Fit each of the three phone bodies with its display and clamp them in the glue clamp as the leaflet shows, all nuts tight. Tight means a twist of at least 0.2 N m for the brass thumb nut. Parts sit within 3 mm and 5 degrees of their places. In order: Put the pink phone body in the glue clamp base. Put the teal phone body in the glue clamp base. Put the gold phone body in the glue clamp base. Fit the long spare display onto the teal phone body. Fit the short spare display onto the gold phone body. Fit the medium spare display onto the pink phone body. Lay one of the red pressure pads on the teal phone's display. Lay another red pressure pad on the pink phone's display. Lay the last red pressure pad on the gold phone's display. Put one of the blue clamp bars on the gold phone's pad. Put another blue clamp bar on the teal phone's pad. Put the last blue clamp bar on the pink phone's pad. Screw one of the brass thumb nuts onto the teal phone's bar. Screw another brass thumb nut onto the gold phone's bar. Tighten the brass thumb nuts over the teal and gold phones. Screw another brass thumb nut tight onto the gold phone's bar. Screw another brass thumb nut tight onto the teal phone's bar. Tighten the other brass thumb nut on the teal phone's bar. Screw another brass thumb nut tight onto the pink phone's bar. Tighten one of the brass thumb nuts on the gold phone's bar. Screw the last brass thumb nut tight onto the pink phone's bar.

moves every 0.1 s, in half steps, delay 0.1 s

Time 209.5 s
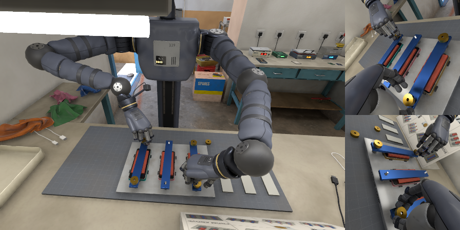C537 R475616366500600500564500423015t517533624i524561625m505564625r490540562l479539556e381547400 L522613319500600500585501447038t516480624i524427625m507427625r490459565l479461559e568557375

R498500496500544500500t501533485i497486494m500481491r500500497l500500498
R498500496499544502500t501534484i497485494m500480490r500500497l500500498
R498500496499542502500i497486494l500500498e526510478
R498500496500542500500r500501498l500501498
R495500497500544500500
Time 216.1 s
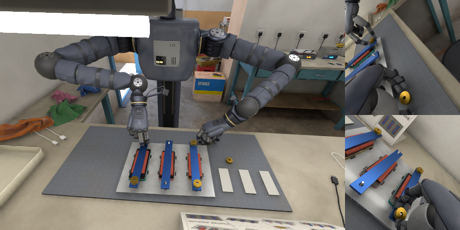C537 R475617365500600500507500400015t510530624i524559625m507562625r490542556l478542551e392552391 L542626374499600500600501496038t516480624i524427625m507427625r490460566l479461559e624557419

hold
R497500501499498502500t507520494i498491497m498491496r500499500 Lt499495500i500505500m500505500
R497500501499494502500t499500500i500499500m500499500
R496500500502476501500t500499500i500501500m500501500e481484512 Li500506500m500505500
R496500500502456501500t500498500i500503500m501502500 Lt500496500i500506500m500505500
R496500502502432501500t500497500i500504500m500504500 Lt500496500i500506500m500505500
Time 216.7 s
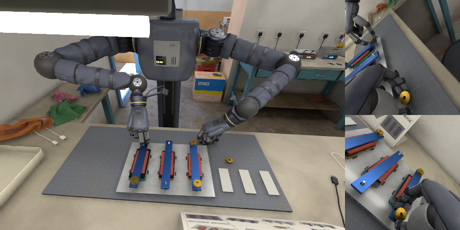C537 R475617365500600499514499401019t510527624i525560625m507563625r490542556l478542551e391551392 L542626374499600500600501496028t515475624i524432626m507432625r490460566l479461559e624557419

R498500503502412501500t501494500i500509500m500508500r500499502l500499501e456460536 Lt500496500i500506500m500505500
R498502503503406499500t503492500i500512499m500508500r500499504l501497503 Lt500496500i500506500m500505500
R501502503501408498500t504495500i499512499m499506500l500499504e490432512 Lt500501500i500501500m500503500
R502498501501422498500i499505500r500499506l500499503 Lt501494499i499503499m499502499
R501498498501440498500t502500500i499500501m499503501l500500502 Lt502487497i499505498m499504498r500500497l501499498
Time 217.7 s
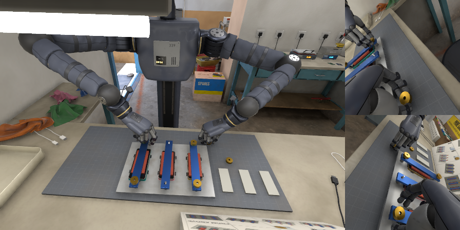C537 R474616365500600500597500474038t515520624i524574626m506574626r490540565l479540557e384534397 L542626374499600500600501496018t515471624i524438626m506438625r490460562l479461556e624557419

hold
Rt500504500i500495500m500496500 Lt501484495r500499497l500499498
R500500500501502498500m500495500
R499500502501504498500t500504500i500494500m500495500 Lr500499498l500499498
R499500502500504500500t500504500i500494500m500495500
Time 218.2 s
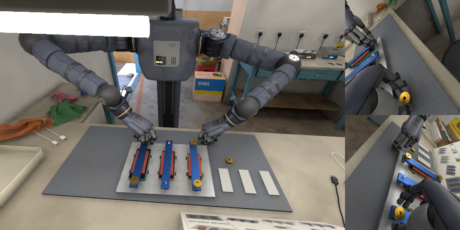C537 R474617365500600500597500475031t515523624i524570626m506570625r490540566l478540559e385534397 L542626374499600500600501496018t515471624i524439626m506438625r490459558l478460553e624557419

R500500500499506502500t500504500i500494500m500495500
R500500500500508500500t500504500i500494500m500499500 Lr500499499l500499499
R500500500500510500500t500504500i500494500
R497500501500522500500t501506499i499496499m500495498
R499502502500532500500t502520493i498489495m499488495r500500498l501500498 Lr500499499
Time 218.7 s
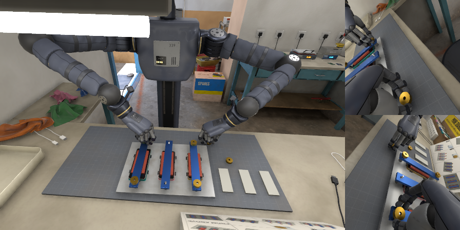C537 R474616365500600500595500469022t515528624i524563626m507567626r490540566l478540559e385533397 L542626374499600500600501496018t514471624i524439626m506438625r490458557l478459551e624557419

R500502500500538500500t504526490i497485494m499486494r500500497
R500500500500540500500t504521492i498487495m499491496r500500497l501500497
R498500499500542500500t506524491i497486495m500490496r500500497
R499498497500542500500t508527489i497484494m500488495r500500497l500500498
R501498498500542500500t509530487i497482493m500486494r500500497l500500498
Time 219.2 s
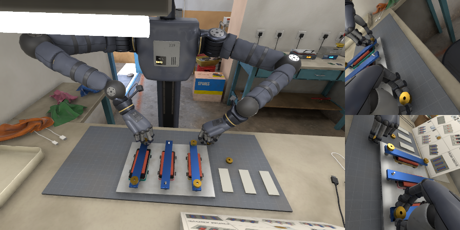C537 R474617365500600500580500440016t511531623i524562625m506562624r490540562l479540556e383538398 L542626374499600500600501496018t514471624i524439626m506438625r490458556l478458551e624557419

R501500498498542499500t511534485i496481492m499485493r500500497l500500498
R500500500498540499500t513534484i496482492m498484493r500501497l500501498e512520489
R498498499499540502500l500501498
R498498499501542503500t516534484r500501498l500501498
R500498500500542500500
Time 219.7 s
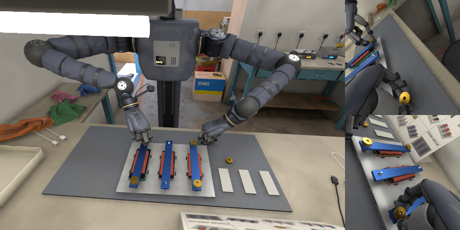C537 R474617365500600499552500415013t508532623i525560625m505561624r490541558l479541553e384544397 L542626374499600500600501496018t514471624i524439626m506438625r490458556l478458551e624557419

R504500500500540500500i495481491m501489494r499501499l500501499
R504500500500540500500
R503498502502542501500t519533484i494481491r499501499e532512475
R503498502502538501500
R503498502500524500500t521533484i494480491m499488494r500502499
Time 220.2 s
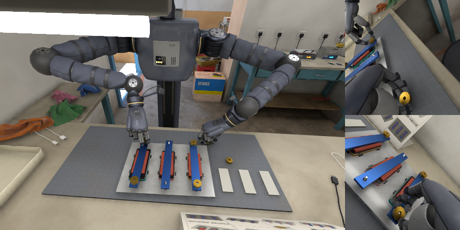C537 R474617365500600499518499402011t506533622i526560624m506559623r490542556l478542551e390549392 L542626374499600500600501496018t514471624i524439626m506438625r490458556l478458551e624557419

R505498503
Rt520533483m499492496
R510498504502500501500
hold
hold
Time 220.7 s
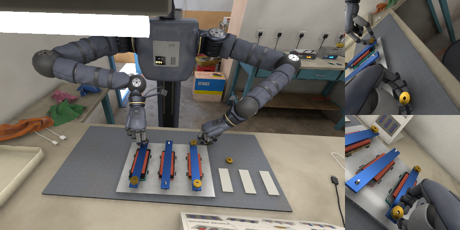C537 R473617365500600499506499400010t509534622i521562625m506556622r490543556l478542551e392550391 L542626374499600500600501496018t514471624i524439626m506438625r490458556l478458551e624557419

R511500502501496498500t514525490i500483494m500495498
R511500502501492498500t506509498i500494498m500498499
R512498503502474501500t500499500i499501500m500501500e490484505
R512500503502454501500t500498500i499502500m500503500e473476516
R510500504502426501500t501498500i499503500m500503500e456472532
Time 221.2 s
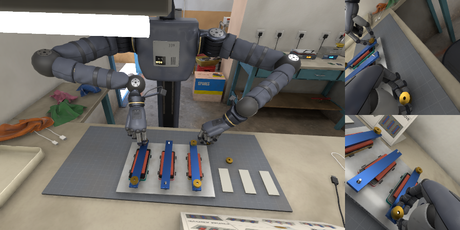C537 R473617364500600499514499401013t508532623i521563625m506556622r490543556l478542551e391549392 L542626374499600500600501496018t514471624i524439626m506438625r490458556l478458551e624557419

R504500505503406499500t502498500i500504500m500504500e453460537
R501500506503408499500t505491500i501512500m500512501r500498504l501498502
R500502504501418498500t507489501i502512500m501514502r500499503l500499503e494434510
R501502503501428498500t505493501i502505500r500498506l500498506 L500502500
R500498500501442498500t503498501i502499500m501505501r500499504l500500504
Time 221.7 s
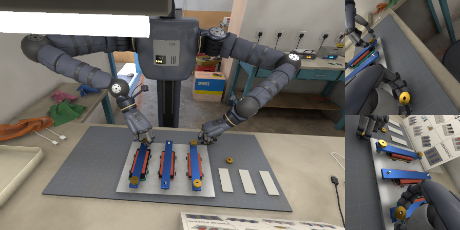C537 R474617366499600500577501437035t512522623i522574625m506570624r490542558l478540553e384537398 L542626374499600500600501496018t514471624i524439626m506438625r490458556l478458551e624557419

R499498497500452500500t501501501m500502502r500500504l500500502e520458491
R498498496498456499500m500499501r500500502l501500502e504500498
R498500499500458500500r500500502e486540503
R499500502501462498500r500500502
R500500500501476498500r500500502l500500501
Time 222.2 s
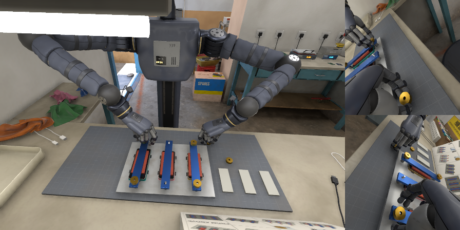C537 R474617365499600499597501477038t515520625i524573625m506574626r490541564l479540558e386532397 L542626374499600500600501496018t514471624i524439626m506438625r490458556l478458551e624557419

Rr500499501 L502500501
R502500501r500499501l500499501 L502500501
hold
hold
R500500500500502500500t500502500m500498500
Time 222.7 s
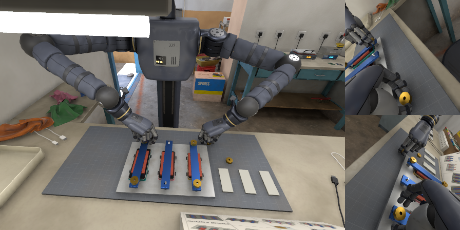C537 R474617365500600500599500488038t515520625i524573625m507574626r490540566l478539560e385536397 L542626374499600500600501496018t514471624i524439626m506438625r490458556l478458551e624557419

R500500500500504500500t500505500i500496501m500494500
R500498500500504500500t500505500
R500498500500504500500t500505500i500495500m500494500
R500500500500506500500t500505500i500493500m500494500
R499500502500512500500t500505500i500494500m500494500
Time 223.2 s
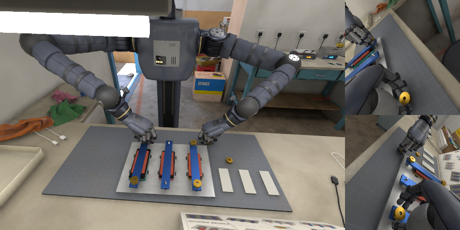C537 R474616365500600500599500485028t515525625i524569626m506567626r490540566l478539560e385535397 L542626374499600500600501496018t514471624i524439626m506438625r490458556l478458551e624557419

R500500500500522500500t501500500i500494500m500497500
R498500499500532500500t501500500i500493500m500499499e501488503
R498502499500538500500i500494500e490508508
R497502501499540502500t500503499i500498499m499496498
R497500501499540502500t501517495i498493497m499488496r500500498l501501499
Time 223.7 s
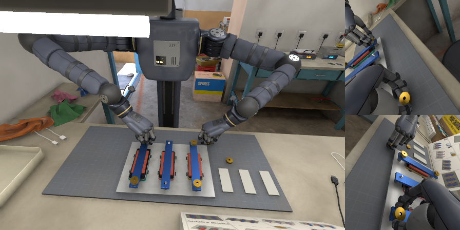C537 R475617365500600500593500464022t515526625i524560626m507567626r490540566l478539560e384533398 L542626374499600500600501496018t514471624i524439626m506438625r490458556l478458551e624557419

R497502498500540500500t503530489i497486494m498480492r500500497l501500497
R495500497500542500500t505539483i497482492m498475489r500500497l501500497
R494500494499544502500m498474488r500500497l501500497 L498500499
R493502493499544502500t510538483i498487494m498472487r500500497
R493502493501542503500t511538482i497489495r500500497l500500498
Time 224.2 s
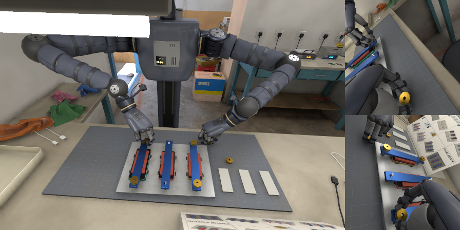C537 R475616366501600499575499433017t510530624i524555624m509570628r490540563l479539556e382541399 L542626374499600500600501496018t514471624i524439626m506438625r490458556l478458551e624557419

R493500493501542503500t513537483r500500497l500500498
R492500490501544503500t516536483i497489495m492472486l500500498
R490502489501544503500t519536483m492471485r500501497l500501498e521510482
R484502485500546504500t506531484i498492496m494474487l500501498e521510482
R478504493501546506500t501522488i497486494m502480490e523512482
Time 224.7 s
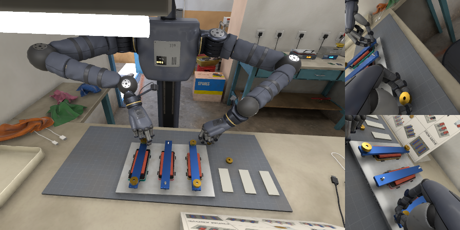C537 R477616366502600499547498412000t518545620i523553623m503561625r490540558l479540553e385547396 L543626374499600500600501497018t514471624i524439626m506438625r490458556l478458551e624557419

R480504502501544503500t500521489m502482492r500501499l500501499e522516483
R483504504501542503500e525516483
R485504502502540504500t500521489i496482493m495480491r499501499l500501499e525514483
R483506504502526504500t500521488r499501499e514508490
Rt501522487i498481492m498479489r500502499
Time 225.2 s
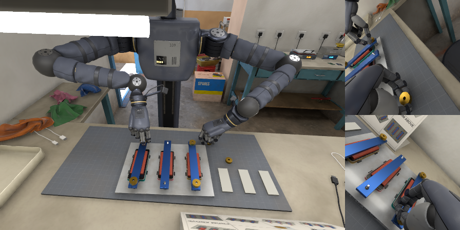C537 R476616364502600499512499401000t519547620i521555624m506560626r490541557l478541551e392550391 L543626374499600500600501496018t514471624i524439626m506439625r490458556l478458551e624557419

Rt500524486i501480491m496479489
R486508508i498480491r500501500
Rt499523488i495481492m495479490
R487508506502500504500t498512494i498489495m497486493r500499502l500499501
R484508506502494504500t496491502i500506499m499502497r500499504l501498505
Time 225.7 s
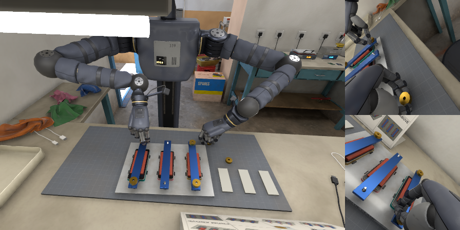C537 R476615364501600498508498400000t520547620i523554625m508560626r490543556l478542551e393550390 L543626374499600500600501496018t514471624i524439626m506439625r490458556l478458551e624557419

R484508506503478502500t495475504i502520501m500512499r500497507l501497506
R485508505503456502500t494473504i501515500m500514499r500498507l501499506
R490508505502428504500t492470505i501511500m499511501r500499505l500500504e451472535
R491510504502408504500t491474502m499504500e453458537
R498500499502410501500t497493500i500502500m499500500r500500502e468448527 Le500498500
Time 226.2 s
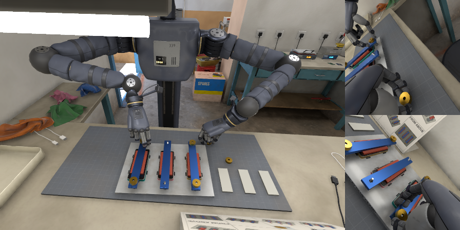C537 R474617365500600500538500408034t516523624i524571625m507573625r490540564l479539558e386547395 L542626374499600500600501496018t514472624i524439626m506439625r490458556l478458551e624557419

R500500500501420498500t500503500r500500501l500500501e490438512
R502500501501428498500t502506500
R500498500501438498500
R499498497500448500500t501502500
R500498496498454499500e502508497
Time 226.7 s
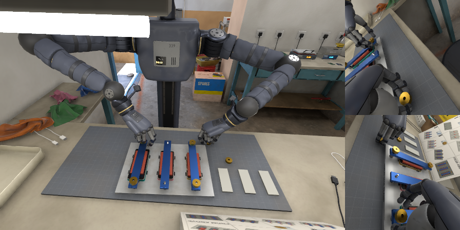C537 R474617365499600500589501455039t515519624i524573625m506573625r490540566l478539560e385532397 L542626374499600500600501496018t514472624i524439626m506439625r490458556l478458551e624557419

R499500497500454500500e486554503
R497500501501462498500
hold
hold
hold
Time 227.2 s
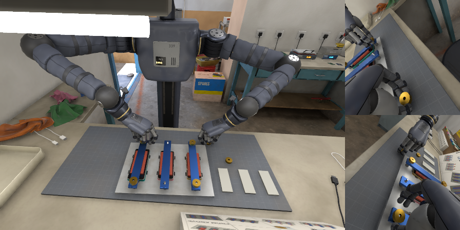C537 R474616365500600500599500487038t515520624i524573625m506573625r490540566l478539560e384538397 L542626374499600500600501496018t514472624i524439626m506438625r490458556l478458551e624558419

hold
R493500500t500504500i500495500m500496500
R488500500500502500500
R491500499500504500500t500504500i500495500m500496500
R498500499500506500500t500503500i500495500m500496500
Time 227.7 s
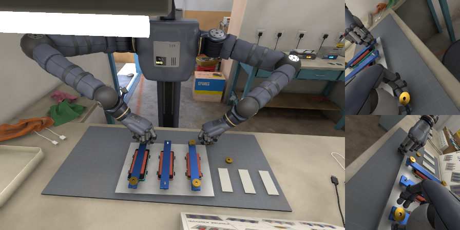C537 R473616365500600500599500487032t515523624i524569625m506570625r490540566l478539560e383538398 L542626374499600500600501496018t514472624i524439626m506439625r490458556l478458551e624558419

R500500500500508500500t500503500i500495500m500496500
R500502500500510500500t500503500i500495500m500496500
R500500500500522500500t500504500i500495500m500496500
R500500500500532500500t500504500i500499500m500496500
R500500500500538500500t500501500m500495500
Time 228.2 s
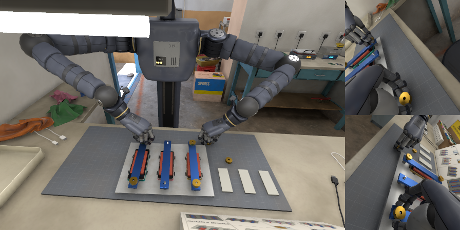C537 R473617365500600500597500476021t515527624i524563626m506564625r490540566l478539560e383536398 L542626374499600500600501496018t514472624i524439626m506439625r490458556l478458551e624558419

R500500500500540500500t500506499i499495499m500497499
R500500500500540500500t502520494i498487496m499491496r500500497l501500498
R498500499500540500500t504529488i497484494m499487493
R498500499500540500500t504526490i497486495m499488494r500500497l501500497
R498498499500540500500t505526490i497485495m500487495r500500497
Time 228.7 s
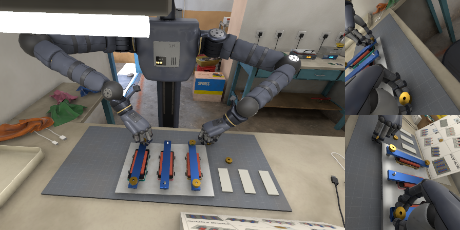C537 R473617365500600500583500444016t513530624i524561625m506562625r490540564l479539558e382536399 L542626374499600500600501496018t514472624i524439626m506438625r490458556l478458551e624558419

R498498496499540502500t508529489i497483494m500485494r500500497l501500497
R498498496499540502500t510533486i496481493m499483492r500500497 L500500500
R498498496500542500500t512536483i495481492m498481491r500500497l500500498
R498498496500542500500m499481490l500500498
R496500495499542502500t515536483r500501498l500501498
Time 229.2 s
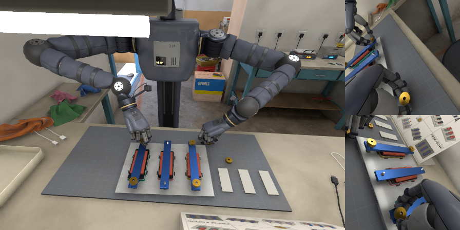C537 R473617365500600500558500418014t508532623i525559625m505562625r491540560l479539554e382544399 L542626374499600500600501496018t514472624i524439626m506438625r490458556l478458551e624558419

R497500498499540502500t517536483i496481491
R497498501500540500500e525506480
R500498500500540500500t518537482r499501499l500501499
R502498501502540501500
R502498501502538501500t521536482i493482492m495481490r499501499
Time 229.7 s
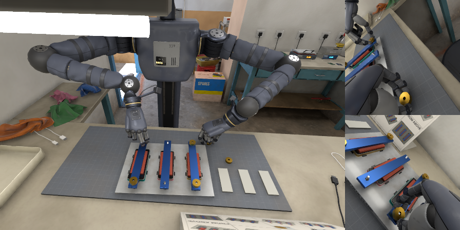C537 R473617364500600499525499403012t507532623i527557625m510562625r490541558l479540552e387548394 L542626374499600500600501496018t514472624i524439626m506438625r490458556l478458551e624558419

R503498502500524500500
R503498502t523535482i492480491m498485493r500501499l500501499
Ri492479490m501489495
hold
Rt516527489i494482492m499491495
